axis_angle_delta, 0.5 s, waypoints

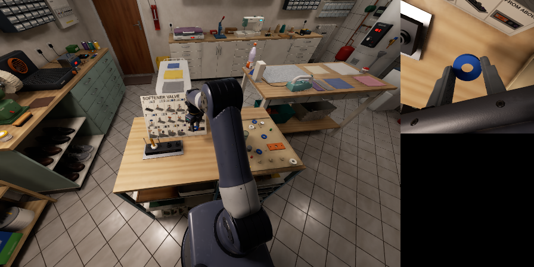R 600 89 148, 0 -1 -100, 66 -75 0, 38. Base. Head -8 49. Camera 19 142 754, 65 -10 -75, -15 -99 0

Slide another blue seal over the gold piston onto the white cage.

position: -2.8 19.6 3.0; rotation: 0.02 0.00 1.00 10.2; gripper: 3.0
base: 0.0 0.0 0.0
head: -0.1 0.0
